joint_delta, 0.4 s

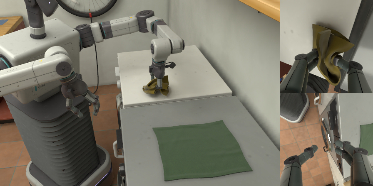R joints 132 49 -99 115 -76 79 -152, 496 -102 985, 19 16 -97, 77 59 24, 45, tips 0 -32 145, 12 31 147, -12 30 147. L joints 117 54 -99 94 -83 106 0, 539 295 908, -22 17 -96, 75 -61 -28, 3, tips 0 13 141, 12 -6 142, -12 -7 142. Torso joints 142. Camera 1120 -534 1559, -53 63 -57, 79 61 -5

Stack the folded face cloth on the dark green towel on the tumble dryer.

R500500501500499500498499t500500500i500500500m500500500 L503494503493504509503497t500478489i500516493m500516493
